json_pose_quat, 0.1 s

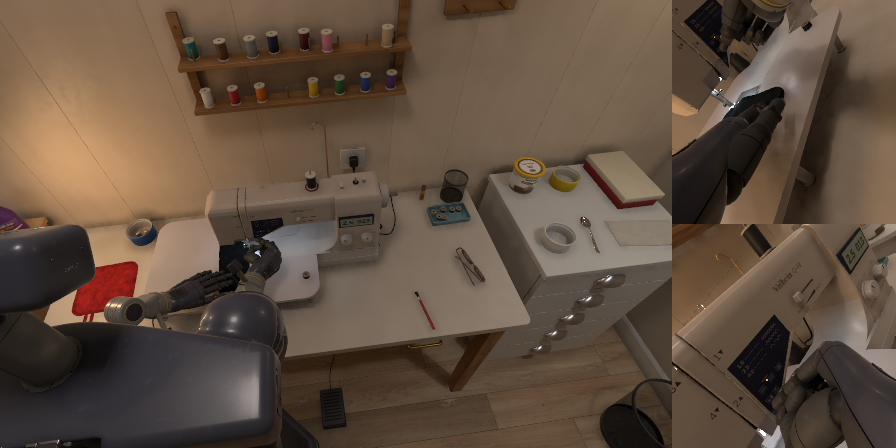R 492 -167 913, 90 36 -24, 37 -93 -1, 0, tips 21 44 80, 17 48 124, 6 43 74, -10 40 66, -22 38 60. L 369 4 796, 15 -10 -98, -62 76 -17, 30, tips 56 -104 74, 27 -144 96, 5 -154 101, -18 -145 98, -40 -123 85. Base. Camera -173 -343 1749, 64 -5 -77, -12 -99 -4
{"right": {"position": [0.492, -0.167, 0.913], "rotation": [0.118, -0.773, -0.146, -0.606], "gripper": 0.000, "thumb": [0.021, 0.044, 0.080], "index": [0.017, 0.048, 0.124], "middle": [0.006, 0.043, 0.074], "ring": [-0.010, 0.040, 0.066], "little": [-0.022, 0.038, 0.060]}, "left": {"position": [0.369, 0.004, 0.796], "rotation": [0.054, -0.337, 0.937, -0.071], "gripper": 0.030, "thumb": [0.056, -0.104, 0.074], "index": [0.027, -0.144, 0.096], "middle": [0.005, -0.154, 0.101], "ring": [-0.018, -0.145, 0.098], "little": [-0.040, -0.123, 0.085]}, "base": [0.000, 0.000, 0.000]}

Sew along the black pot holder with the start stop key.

{"right": {"position": [0.498, -0.168, 0.913], "thumb": [0.022, 0.044, 0.080], "ring": [-0.010, 0.040, 0.067], "little": [-0.022, 0.039, 0.059]}, "left": {"position": [0.369, 0.004, 0.794], "rotation": [0.052, -0.337, 0.938, -0.065], "gripper": 0.029, "index": [0.027, -0.142, 0.098], "middle": [0.004, -0.153, 0.102], "little": [-0.040, -0.122, 0.085]}}
